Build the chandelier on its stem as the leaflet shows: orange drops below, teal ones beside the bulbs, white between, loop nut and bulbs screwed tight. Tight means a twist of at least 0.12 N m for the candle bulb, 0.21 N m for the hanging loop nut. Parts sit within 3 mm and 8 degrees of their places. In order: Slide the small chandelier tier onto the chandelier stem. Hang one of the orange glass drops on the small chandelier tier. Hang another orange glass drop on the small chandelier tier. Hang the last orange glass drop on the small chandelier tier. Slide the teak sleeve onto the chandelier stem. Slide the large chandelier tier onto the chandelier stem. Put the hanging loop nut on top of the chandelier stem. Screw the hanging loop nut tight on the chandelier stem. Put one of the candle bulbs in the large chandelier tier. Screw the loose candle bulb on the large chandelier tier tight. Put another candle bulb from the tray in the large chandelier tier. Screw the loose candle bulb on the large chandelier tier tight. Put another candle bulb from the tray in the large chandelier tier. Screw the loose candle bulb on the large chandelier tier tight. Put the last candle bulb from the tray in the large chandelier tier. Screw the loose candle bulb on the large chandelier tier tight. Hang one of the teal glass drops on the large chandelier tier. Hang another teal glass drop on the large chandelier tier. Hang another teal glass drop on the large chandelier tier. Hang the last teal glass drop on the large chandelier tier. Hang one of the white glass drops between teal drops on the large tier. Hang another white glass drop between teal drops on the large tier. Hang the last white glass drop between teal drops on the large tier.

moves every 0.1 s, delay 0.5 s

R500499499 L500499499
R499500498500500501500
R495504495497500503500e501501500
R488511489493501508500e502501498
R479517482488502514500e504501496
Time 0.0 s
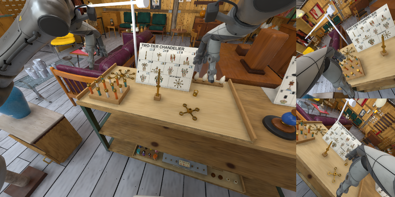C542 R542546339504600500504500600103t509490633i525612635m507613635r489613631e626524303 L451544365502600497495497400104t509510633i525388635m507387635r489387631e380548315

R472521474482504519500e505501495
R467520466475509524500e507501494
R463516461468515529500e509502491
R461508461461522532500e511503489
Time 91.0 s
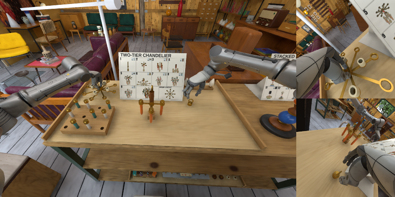C542 R570611377499600503402500478045t514520634i525581635m506581635r489544571e622543311 L418607407501600497470497405002t516463634i517437635m507452570r489455562e371567303

L528477454499516499500t503468486
L534478459499517500500t503468486i505531484e498489498
L540477464499517500500t504468486i505531485e504491507
L546476472499516500500t504467486e512494519
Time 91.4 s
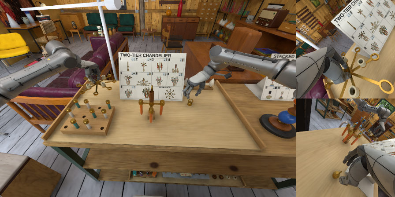C542 R570611377499600503402500478045t514520634i525581635m506581635r489544571e622543311 L424589392499600498447498415004t516465634i518436635m507451567r489453560e364558295

Re497500503 L551476478499516499500t504466485i506532484e519496529
L553476483499516499500t504465485i506533484e526498534
L553475485499516500500t504466485e528495535
L554478486499515500500t504465485
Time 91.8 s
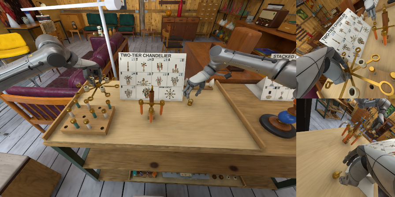C542 R570611377499600503402500478045t514520634i525581635m506581635r489544571e622543311 L437580374499600498428497431006t516466634i518435636m507451567r489453560e362553293

L555476489500515499500t504466485
L554476489500515499500t504466485
L553476487500515500500t504466485
L552476487500515499500t504465485i506534483
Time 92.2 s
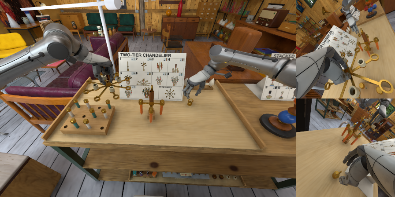C542 R570611377499600503402500478045t514520634i525581635m506581635r489544571e622542311 L455573366498600498415497447007t516466634i517435636m507451567r489453560e367552301

L550478487500515499500t504465485
L546490488500516500500t504465485
L539503490500516499500t504465485
L524514493500513499500t504465485
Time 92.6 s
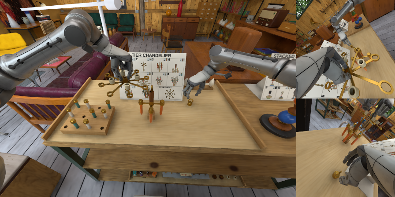C542 R570611377499600503402500478045t514520634i525581635m506581635r489544571e622542311 L480562361497600497405497470007t516466634i517435636m507451567r489453560e386548320

L509519496500509499500t504465485
L500512498t504465485
L498502498501501499500t505465485
Lt505465485i506533483
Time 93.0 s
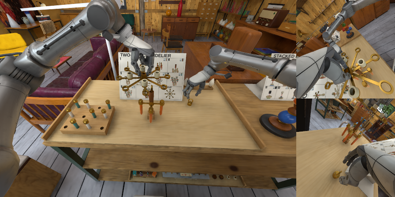C542 R570611377499600503402500478045t514520634i525581635m506581635r489544571e622542311 L501557356496600498400496494007t516466634i517435636m507451567r489453560e403546330

L499498498500500500500t505465485
L499498499t505465485
Lt505465484
Lt505465484i506534483
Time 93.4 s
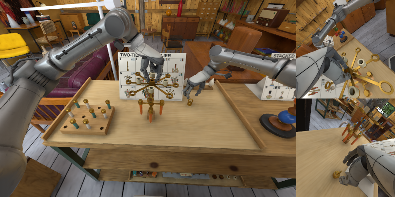C542 R570611377499600503402500478045t514520634i525581635m506581635r489544571e622542311 L506563355497600498400497505007t516466634i517435636m507451567r489453560e406550330

Lt505464484
Lt505464484i507535482
Lt505464484
Lt505464484
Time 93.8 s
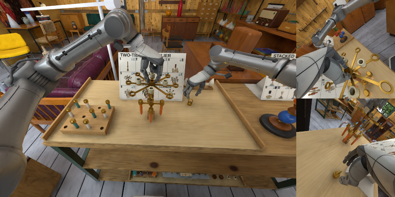C542 R570611377499600503402500478045t514520634i525581635m506581635r489544571e622542311 L505563355497600498400497505007t516466634i517435636m507451567r489453560e405550331

Lt505464484
Lt505464484
Lt505464484
Lt505464484
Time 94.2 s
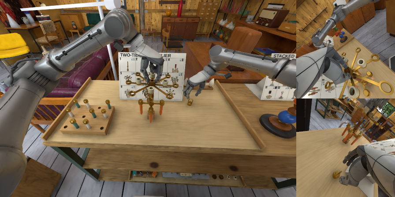C542 R570611377499600503402500478045t514520634i525581635m506581635r489544571e622542311 L505563355497600498400497505007t516466634i517435636m507451567r489453560e405550331

L498497499t505464484
Lt505464484
Lt505464484
Lt505464484
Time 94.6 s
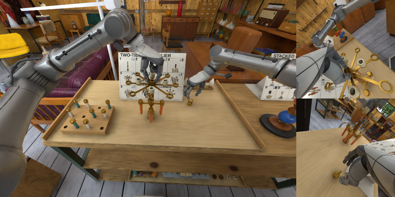C542 R570611377499600503402500478045t514520634i525581635m506581635r489544571e622542311 L505563355497600498400497505007t516466634i517435636m507451567r489453560e405550331

Lt505464484
L499498499t505464484
L499499500498499499500t505464484
L499500500497498498500t505464484
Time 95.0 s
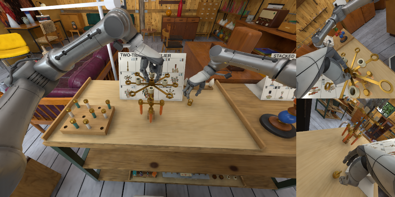C542 R570611377499600503402500478045t514520634i525581635m506581635r489544571e622542311 L505563355497600498400497505007t516466634i517435636m507451567r489453560e405550331

L499502499t505464484
L499503499t505464484
L499503499t505464484
L499503499t505464484
L499503498t505464484
L499503498t505464484
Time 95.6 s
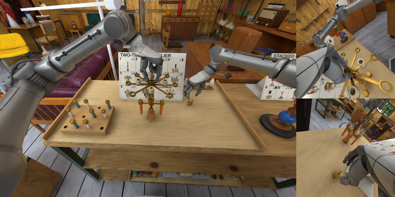C542 R570611377499600503402500478045t514520634i525581635m506581635r489544571e622542311 L505564355499600495400499503007t516466634i517435636m507451567r489453560e405552330

L500503498t505464484
L500503498t505464484
L499503499t505464484
L499503499t505464484
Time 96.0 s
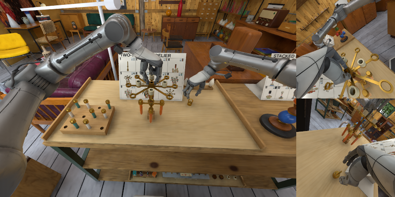C542 R570611377499600503402500478045t514520634i525581635m506581635r489544571e622542311 L505567355499600495400499503007t516466634i517435636m507451567r489453560e404553330

L499503499t505464484
L499503499t505464484
L499503499t505464484
L499503499t505464484
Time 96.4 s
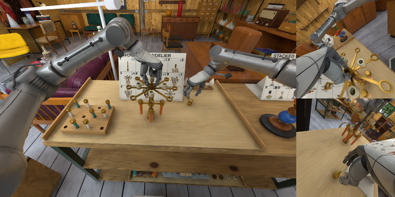C542 R570611377499600503402500478045t514520634i525581635m506581635r489544571e622542311 L505569355499600495400499503007t516466634i517435636m507451567r489453560e404554330

L499503499t505464484
L499502499t505464484
Lt505464484
Lt505464484
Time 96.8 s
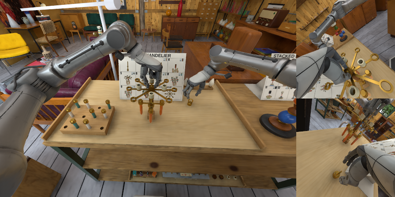C542 R570611377499600503402500478045t514520634i525581635m506581635r489544571e622542311 L505572355499600495400499503007t516466634i517435636m507451567r489453560e404556330

Lt505464484
Lt505464484
L499498499t504470489i506529487
L499499499t503475491i504525490
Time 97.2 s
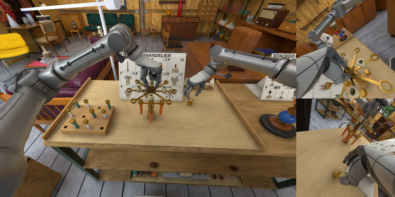C542 R570611377499600503402500478045t514520634i525581635m506581635r489544571e622542311 L505573355499600495400499503007t516466634i517435636m507451567r489453560e404557329

L499500499t503478493i504522492
Lt503480494i504519493
L499500499500498500500t502482494i503518493
L499500499500494500500t502483495i502517494
L499500499500494500500t502484495i501516494
L499500499500496500500t502485496i502515495
hold
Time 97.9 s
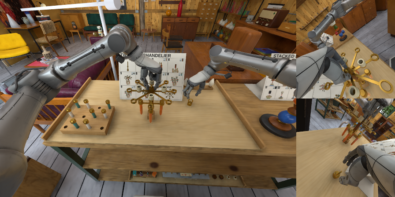C542 R570611377499600503402500478045t514520634i525581635m506581635r489544571e622542311 L505573356499600496400499503007t516467634i518434636m507451567r489453560e403558330

Lt502486496i502514495
hold
hold
L499498499
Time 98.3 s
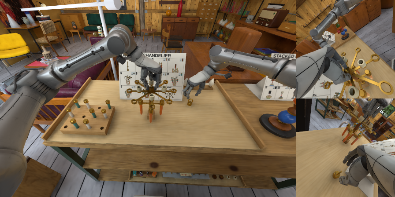C542 R570611377499600503402500478045t514520634i525581635m506581635r489544571e622542311 L505574356499600495400499496008t516467634i517434636m507451567r489453560e403558329

hold
hold
hold
L499498499
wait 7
R500517499 L500499498t502489497i502511497
R502535500t500502500i500498500m500499500 L500502498t501496499i501504499
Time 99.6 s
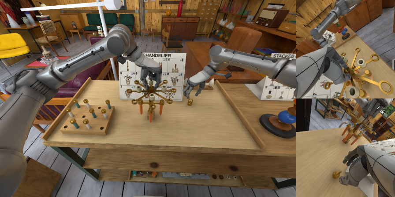C542 R570611377499600503402500478045t514520634i525581635m506581635r489544571e622542311 L505573356499600495400499496008t516467634i517434636m507451567r489453560e403557329

R502538500t501505500i500495500m500495500 Lt500501500i500499500
R500530500t501508500i500492500m500492500e494515505
R499516499t502510500i500490500m500490500e495507504 Lt500501500
R499504499t502511500i500489500m500489500e498504501 Li500499500
Rt502510500i500494500m500490500 Lt500502500i500497500
Rt500498500i500500499m500498500 Lt499505500i499493500m500500502r500501503
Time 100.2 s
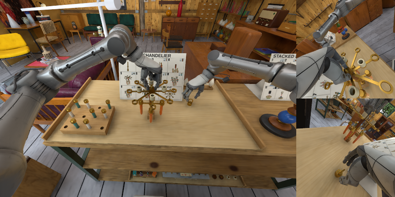C542 R571621377499600503402500478043t514521634i525580635m506581635r489544571e621549312 L505574356499600495400499496009t516468634i517433636m507451567r489453560e403558329

Rt500505498i499496498m500499498 Lt499508500i500491500m500504505r500501505
R500499499t501513496i499493498m500496497r500500497 Lm500500506r500501506
Rt501516495i499492498m500494497 Lm499500507r500501506
Rt501515496i499492498r500500497 Lt500501500m499500507r500502505
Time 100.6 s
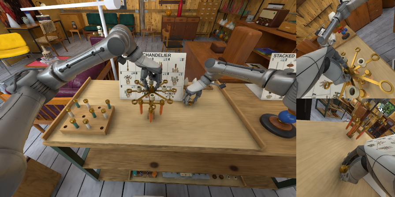C542 R571627377499600503402500478022t515531635i526570636m506569636r489544571e620551312 L505574355499600495400499496011t515469635i517432636m507451567r489453560e403558329

Rt501514496i499491498m500493498r500500497 Lm500500506r500502504
Rt501514496r500500497 Lm500500502
R498498499t501515496r500500497 Lm500500502
Rt501515495r500501497 Lm500500501
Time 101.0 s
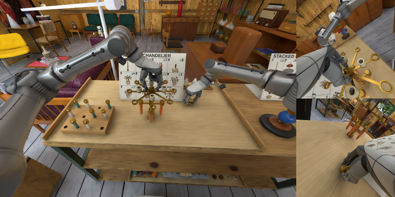C542 R571627377499600503402500478021t515531634i526569635m507569635r489544570e620551312 L505574355499600495400499496021t514476635i517423636m507454572r489454565e403558329

R498498499t501516495i498491497r500501497
Rt501516495i498490497r500501497
Rt501516495m500493497
Rt501516495r500501498
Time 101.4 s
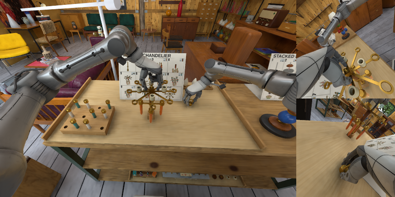C542 R571627377499600503402500478020t516532634i526569636m507568635r489544565e620551313 L505574355499600495400499496023t514477635i517422636m507453579r489456571e403558329

R499489499500498500500t501516495r499502499 L499491499t500498500i499501500
R499474499500495500500t501516495 L499477498
R499459499501491500500t501516495 L493466499501499501500
R499449497500486500500t502516495e489478507 L482462501501497502500
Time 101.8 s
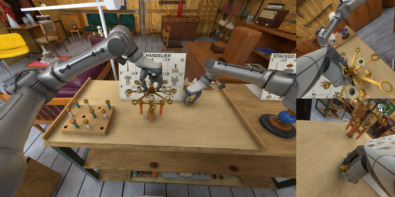C542 R570627377499600503402500478020t516532634i526569636m507568635r489545562e620551313 L505574355499600495400499496023t514477635i517422636m507453580r489456571e403558329

R496444496500483499500t502516495e485476510 L470474503500496501500
R490445495499482499500t502516495e481479512 L459495505500496500500
R482449493499482499500t502516495e479479512 L454511506500497500500
R473455490499481500500t502516495e477481512 L453520507500498501500
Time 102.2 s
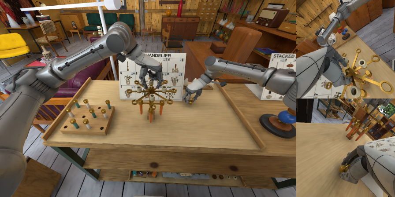C542 R570622377499600503403500475019t516532634i526569636m507568635r489547560e620549313 L505570355499600495400499496022t514476635i516422636m507453580r489456571e403555329

R466461485499481500500t502516495e476484513 L455521506501498501500
R459468482499482499500e474487514 L455522505500497500500
R455472481499482499500e472489513 L454521504500497500500
R453474480499483500500e470490514 L453520504500498501500
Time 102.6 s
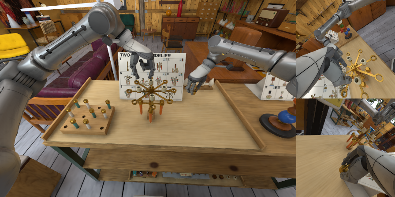C542 R569597377498600504413500450019t516532634i527569636m507568635r488547560e615536316 L491561357498600496401498490021t514475635i516422636m507453580r489456571e391551324

R455475481500483500500e469490513 L454522505500498501500
R457475482500483500500e466488513 L456524506501497501500
R457475482499483500500e464490512 L462528505501497501500
R457475481499483500500e462489511 L470533504500497501500
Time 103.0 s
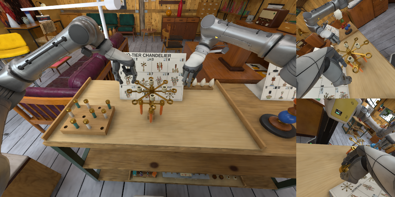C542 R555582372498600503430501429019t516532634i527569636m507568635r488547560e606530321 L472571360498600497401498486021t514475635i516422636m507453580r489456571e377556312

R457475480499483501500e460489510 L481533502500498501500
R457474480500483501500e459489508 L492527500501498500500
R462484482500483500500e459494508 L499517499
R470500486500483500500e465502507
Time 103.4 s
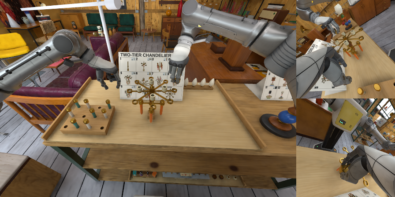C542 R536571365497600502451501413019t516532634i527569636m507568635r488547560e593524325 L452581363498600498402497482021t514475635i516422636m507453580r489456571e368559301

R481513491500485500500e474510507 L502501499500500501500
R492519495500489500500e485513506
R499516498500494500500e492511504
Re496506502
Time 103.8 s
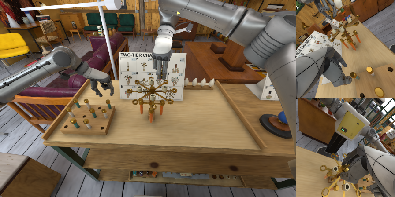C542 R520562360497600501471500404019t516532634i527569636m507568635r488547560e581520328 L445593364498600497402498479021t514475635i516422636m507453580r489456571e365563296

R501500498500499501500
hold
hold
hold
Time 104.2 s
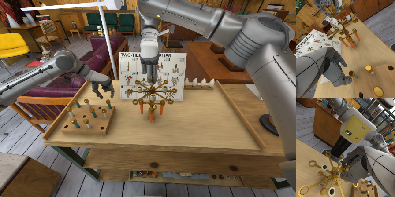C542 R510566357497600500493500400019t516532634i527569636m507568635r488547560e571522330 L446595364498600498402497479021t514475635i516422636m507453580r489456571e366564296

hold
hold
hold
hold
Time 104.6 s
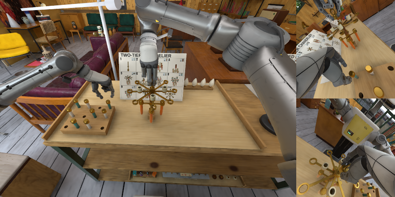C542 R510568357496600500496500400019t516532634i527569636m507568635r488547560e570523331 L446595364497600498402497479021t514475635i516422636m507453580r489456571e365564296

hold
hold
R503500499 L502498499
hold
L502499499
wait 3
R501501499
R501504500
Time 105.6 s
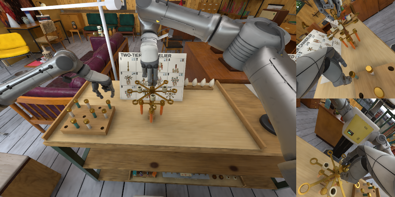C542 R510568357496600500495500400019t516532634i527569636m507568635r488547560e571523331 L446595364497600498402497479021t514475635i516422636m507453580r489456571e366564297

R501505500
R501504500
R501504499
R501505498
R502505498
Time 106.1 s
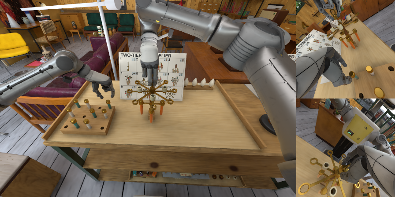C542 R510568357496600500495500400019t516532634i527569636m507568635r488547560e571524331 L446595364497600498402497479021t514475635i516422636m507453580r489456571e366564297

R502504499
R501504499
R501505498
R501499499
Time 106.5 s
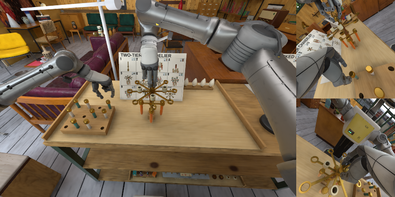C542 R510571358496600500495500400019t516532634i527569636m507568635r488547560e571526331 L446595364497600498402497479021t514475635i516422636m507453580r489456571e366564297

hold
R501499499
hold
hold
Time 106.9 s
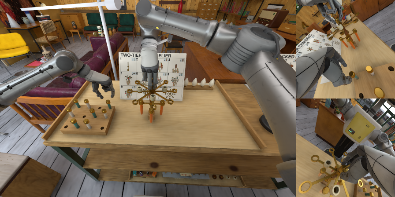C542 R510573358496600500496500400019t516532634i526568635m507567635r488547560e571527331 L446595364497600498402497479021t514475635i516422636m507453580r489456571e366564297

hold
R502499499500523500500
R502499499501546500500e539496492
R504499500501555500500
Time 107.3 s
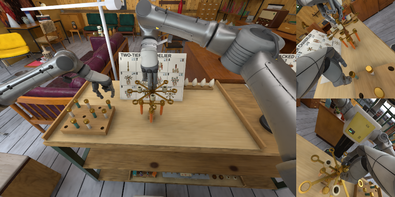C542 R510573358496600500495500400019t516532634i526568635m507567635r488547560e571527331 L446595364497600498402497479021t514475635i516422636m507453580r489456571e366564297

R504499500500556501500e549487483
R502499499500556502500e549483478
R502499499501556502500
R503499499501556501500e538469470
R503499498501555501500t504516496i497490497
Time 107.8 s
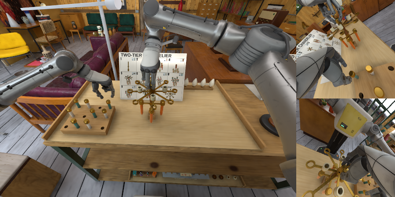C542 R511573356497600502464501407019t516532634i527568635m507567635r488547560e580526330 L446595364498600498402497479021t514475635i516422636m507453580r489456571e366564297

R503499498501548501500t504516496e511455471
R502499498501541502500t504517496e496451474
R502500498501538501500t505517495
R502500497501537501500t505517495e483462482
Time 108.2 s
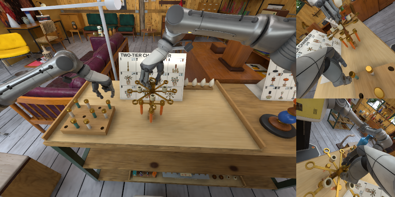C542 R509573353500600504407501464019t516532634i527568635m507567635r488547560e599518321 L446595364498600498402497479021t514475635i516422636m507453580r489456571e365564297

R502500496501537500500t505517495
R501500497501538500500t505516495
R501500498501544500500t504516495e481495507
R501500498501552500500t505516495
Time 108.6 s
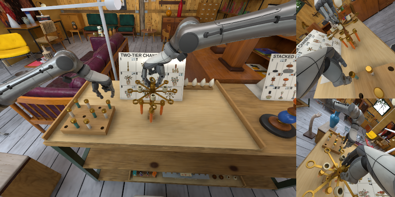C542 R506573352502600503409501541019t516532634i526569635m507567635r488547560e603494307 L446595364498600498402497479021t514475635i516422636m507453580r489456571e365565297

R499500497501555500500t504516495e451483508
R499500497501556499500t504516495
R500500498501556498500t504516495e434482504
R500500498500556498500t504516496
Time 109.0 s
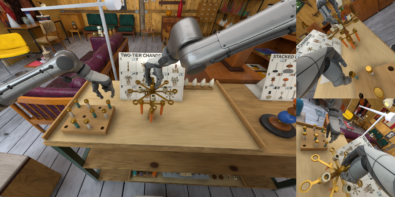C542 R503573352503600501445501583019t516532634i526569635m507567635r488547560e597487305 L446595364497600498402497479021t514475635i516422636m507453580r489456571e365564297

R500500498500556499500t504516496e436495502
R500500497500556499500t504516495m499494498
R500500498500556498500t504517495
R500500498499553498500t503513497i499492498m500496499
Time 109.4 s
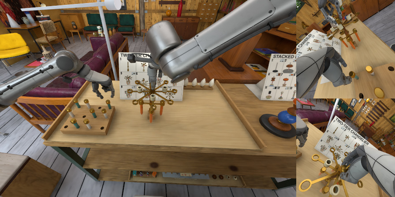C542 R501573355503600499523500597019t516532634i526569635m507567635r488547560e575480307 L446595364497600498402497479021t514475635i516422636m507453580r489456571e366564297

R499500498499542499500t501504499i500497499m501499499
R500500498500528499500t500499500i500500499m501500500e474507502
R501500497500514499500i499501500m500501500
Rt500499500m500501500
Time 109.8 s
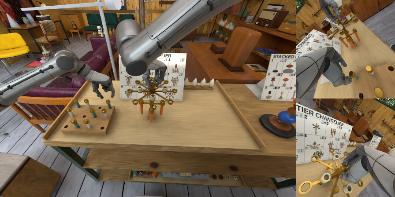C542 R502573359501600497587501549019t516532634i525569635m506567635r488547560e552479308 L446595364497600498402497479021t514475635i516422636m507453580r489456571e366564297

Ri500501500m500501500
R501500500500497500500t500497500i500502500m500503500e496500498
R501500500500479500500t499494500i500507500m500507500r500499503e502491492
R501499499500459500500m500507500r501497506
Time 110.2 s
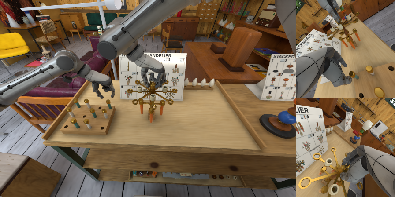C542 R504573361500600497600500499021t515531634i526569635m507568635r488547560e544482308 L446595364497600498402497479021t514475635i516422636m507453580r489456571e366564297

R502498497500449500500m500505500r501497507
R502498498500446501500i500501500r500498507
R502499499500446501500
R501500499500447501500r500500503
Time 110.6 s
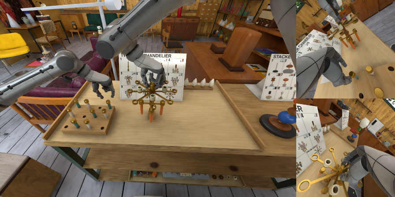C542 R504574361501600496600499497025t515529634i526572636m507570635r488547560e542482308 L446595364497600498402497479021t514475635i516422636m507453580r489456571e366565297

R501499499500447501500
R501499498500447501500
R501499498500447501500
R502499499500447502500e556522499
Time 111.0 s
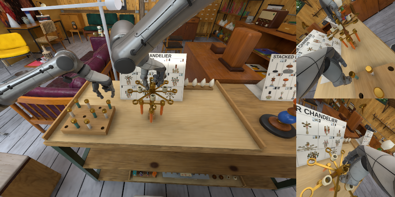C542 R501574358504600497573499569037t514524634i525578636m507577635r489543569e559476305 L446595364498600498402497479021t514475635i516422636m507453580r489456571e366565297

R502499499500447502500
R502499499500448501500
R502499499499455501500
R501498500499463502500
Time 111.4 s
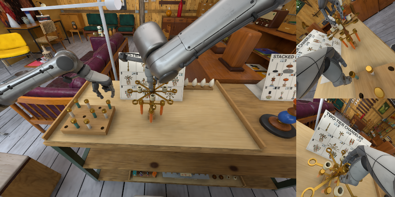C542 R500574354505600500503500600037t514524634i526578636m507577635r489543571e583481305 L446595364498600498402497479021t514475635i516422636m507453580r489456571e366565297

R500497500500466502500e511517508
R500498500500464501500e524549524
R501500500500460500500e527573534
R503500500499457501500
